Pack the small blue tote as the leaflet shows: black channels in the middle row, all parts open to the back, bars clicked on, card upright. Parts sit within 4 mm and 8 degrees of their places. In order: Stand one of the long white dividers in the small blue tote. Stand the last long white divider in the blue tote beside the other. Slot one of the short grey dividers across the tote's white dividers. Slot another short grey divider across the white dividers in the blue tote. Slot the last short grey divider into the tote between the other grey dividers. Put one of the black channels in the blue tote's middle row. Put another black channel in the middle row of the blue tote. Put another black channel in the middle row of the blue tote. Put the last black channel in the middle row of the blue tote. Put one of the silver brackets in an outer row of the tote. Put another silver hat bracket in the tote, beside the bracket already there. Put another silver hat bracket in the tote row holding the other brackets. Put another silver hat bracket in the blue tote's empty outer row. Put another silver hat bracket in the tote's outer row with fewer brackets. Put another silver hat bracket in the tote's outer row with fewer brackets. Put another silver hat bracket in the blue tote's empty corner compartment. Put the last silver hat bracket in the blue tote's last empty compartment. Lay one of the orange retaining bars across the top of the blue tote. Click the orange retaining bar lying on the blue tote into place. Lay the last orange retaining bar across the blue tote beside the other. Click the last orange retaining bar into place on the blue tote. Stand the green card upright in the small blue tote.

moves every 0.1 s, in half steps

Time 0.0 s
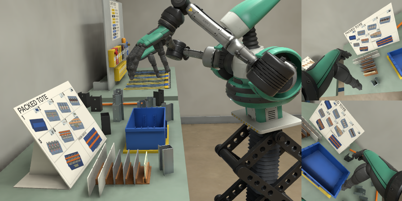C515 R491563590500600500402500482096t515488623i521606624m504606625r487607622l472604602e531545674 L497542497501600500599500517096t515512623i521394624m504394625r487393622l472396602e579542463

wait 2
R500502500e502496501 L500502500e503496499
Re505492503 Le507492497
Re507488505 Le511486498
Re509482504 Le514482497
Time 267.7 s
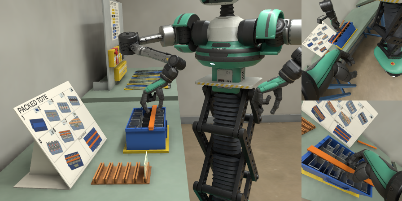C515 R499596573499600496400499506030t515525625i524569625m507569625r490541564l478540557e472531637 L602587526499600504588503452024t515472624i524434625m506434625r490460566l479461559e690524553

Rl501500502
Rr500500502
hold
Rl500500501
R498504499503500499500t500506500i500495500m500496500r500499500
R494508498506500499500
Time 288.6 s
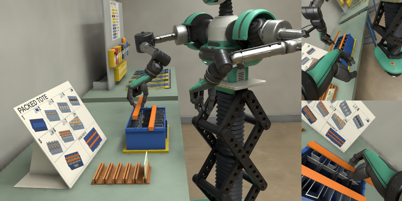C515 R484592577500600499400500504015t515531624i524562625m506561625r490543556l478542551e490532662 L547587534502600504553503415024t515472624i524434625m506434625r490460566l479461559e638523514

R520528460
R507520486
R502508497
R500500500
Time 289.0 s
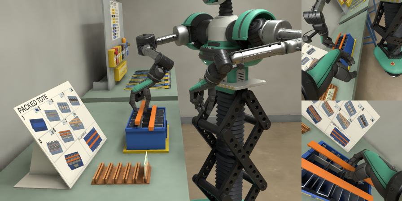C515 R486596574500600498400500504015t515531625i524562625m506561625r490543556l478542551e492535656 L547587534502600504553503415024t515472624i524434625m506434625r490460566l479461559e638523514

hold
hold
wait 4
R499498502
hold
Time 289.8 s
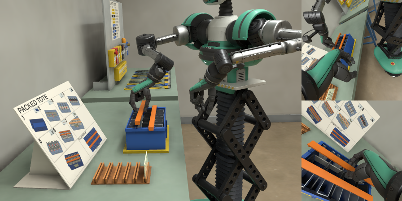C515 R486596574500600498400500503015t515531625i524562625m506561625r490543556l478542551e492535656 L547587534501600504553503415024t515472624i524434625m506434625r490460566l479461559e638523514

hold
hold
R500506500497498493500
R499512497497498486500
R498518499499498484500
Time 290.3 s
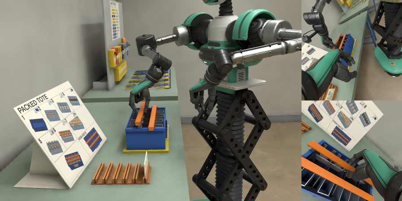C515 R486597573506600497400506502015t515531625i524562625m506561625r490543556l478542551e492535657 L547587534501600504553503415024t515472624i524434625m506434625r490460566l479461559e638523514

R498518499499498487500
R497516501
R498512499500500500500
R502508501500500510500
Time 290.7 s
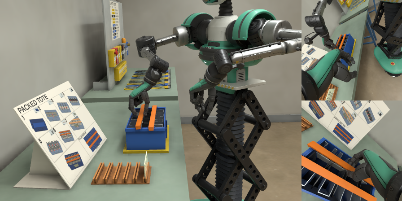C515 R486600573509600497400509502015t515531625i524562625m506561625r490543556l478542551e492537658 L547587534502600504553503415024t515472624i524434625m506434625r490460566l479461559e638523514

R504504501500500514500
R505502503500500514500
R503502502500500510500
R502502504t500515495i500494498m499492497
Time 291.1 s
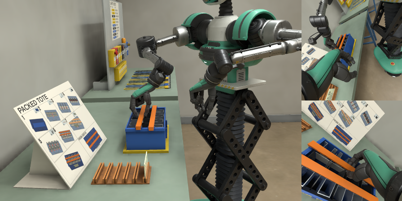C515 R486601573500600497400500502015t515531625i524562625m506561625r490543556l478542551e493537657 L547587534501600504553503415024t515472624i524434625m506434625r490460566l479461559e638523514

R501502503499500502500
hold
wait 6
R502500501t500507498i499497499m500496499
R502502501t499500500i500499500m500499500
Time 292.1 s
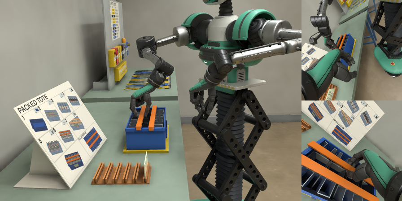C515 R486601573500600497400500502016t515531624i525562625m506561625r490543556l478542551e492538657 L547587534501600504553503415024t515472624i524434625m506434625r490460566l479461559e638523514

Rt500499500i500501500m500501500
Rt500499500i500502500m500502500
Rt500498500i500503500m500502500
Rt500497500i500503500m500503500
Rt500495500i500505500m500506500r500498503l500498502
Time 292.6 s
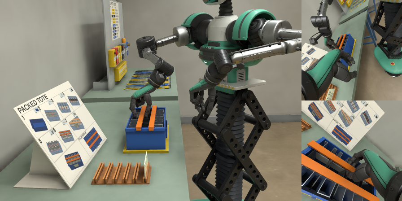C515 R486602574500600497400500502022t515528625i525565625m506564626r490543556l478542551e493538657 L547587534501600504553503415024t515472624i524434625m506434625r490460566l479461559e638523514

R498496499r500497504l501498503
R498484499i499503500r500498506l501498506
R500472500e496482499
R500468500r500500503
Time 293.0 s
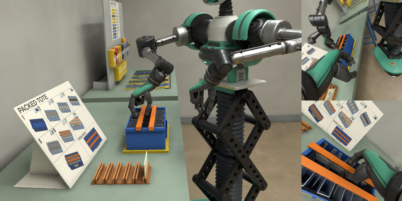C515 R486599574500600497400500502030t515524625i524569625m506569626r490540562l479539557e492536657 L547587534501600504553503415024t515472624i524434625m506434625r490460566l479461559e638523514

R500472500r500500502l500500502
R500482500r500500502l500500502
Rr500500502
Rr500500502
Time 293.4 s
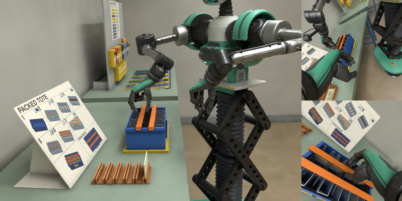C515 R486595574500600497400500502030t515524625i524569625m506570626r490540565l479539559e492534657 L547587534501600504553503415024t515472624i524434625m506434625r490460566l479461559e638523514

hold
hold
R498506499504500501500t500506500i500495500m500494500
R497510498507500500500
R497512498i500495500m500494500
